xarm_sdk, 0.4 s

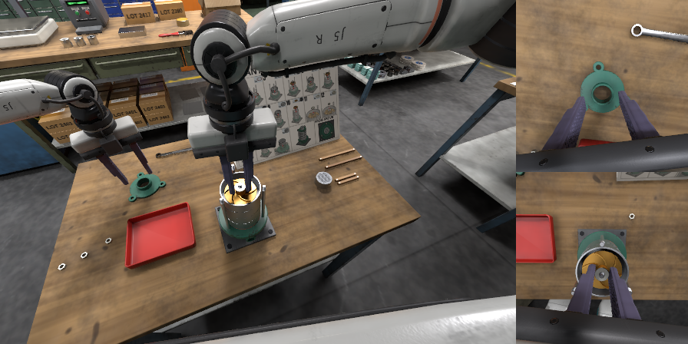R 393 -1 172, 0 0 -100, 9 -100 0, 23. L 550 302 63, 0 0 -100, 49 -87 0, 56. Base. Head -7 50. Camera 146 -9 512, 63 -8 -77, -12 -99 0
right.set_servo_cartesian([393.1, -0.6, 172.1, -179.9, 0.0, 5.2])
right.set_gripper_position(155)
left.set_servo_cartesian([549.7, 301.6, 62.8, -179.9, 0.1, 29.1])
left.set_gripper_position(374)
base.move(0.0, 0.0, 0.0)
head.move(-7.0, 50.4)

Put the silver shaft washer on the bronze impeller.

right.set_servo_cartesian([392.8, -0.7, 169.0, -180.0, 0.0, 5.3])
right.set_gripper_position(255)
left.set_servo_cartesian([549.6, 301.6, 62.9, -180.0, 0.0, 29.0])
